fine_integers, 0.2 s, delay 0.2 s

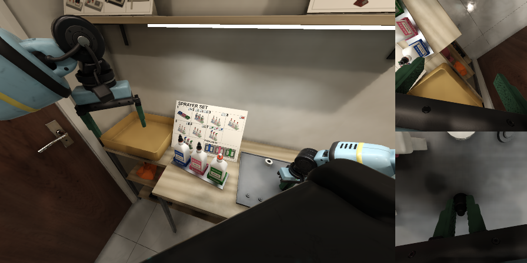R 243 -539 25, 0 0 -100, 46 89 0, 17. L 467 61 405, 0 0 -100, 0 100 0, 110. Base. Camera 108 -32 640, 71 -29 -65, -37 -93 0
24291,-53854,2499,-7480,-30508,6,1745,46701,6101,40465,-18,31402,-42,11000,0,0,0

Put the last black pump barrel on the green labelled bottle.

24491,-53658,4004,-7463,-30527,-8,7,46707,6080,40464,-18,31404,-42,11000,-6,-10,0
